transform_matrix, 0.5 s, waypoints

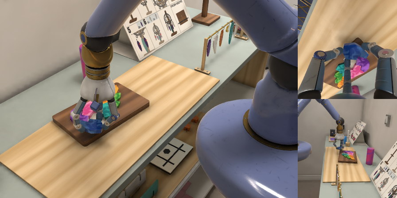R 469 182 70, 2 8 -100, 99 16 4, 45, tips 0 -21 147, 41 24 146, -20 12 147. Base. Camera -28 638 640, 47 -65 -60, -81 -59 0
matrix: -0.166 0.986 0.025 0.469 0.983 0.164 0.080 0.182 0.074 0.038 -0.997 0.070; gripper: 0.045; thumb: 0.000 -0.021 0.147; index: 0.041 0.024 0.146; middle: -0.020 0.012 0.147
base: 0.000 0.000 0.000

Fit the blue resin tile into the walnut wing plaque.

matrix: 0.674 0.729 0.117 0.492 0.731 -0.682 0.036 0.158 0.106 0.061 -0.992 0.071; gripper: 0.030; thumb: 0.000 -0.017 0.146; index: 0.034 0.020 0.145; middle: -0.013 0.009 0.144
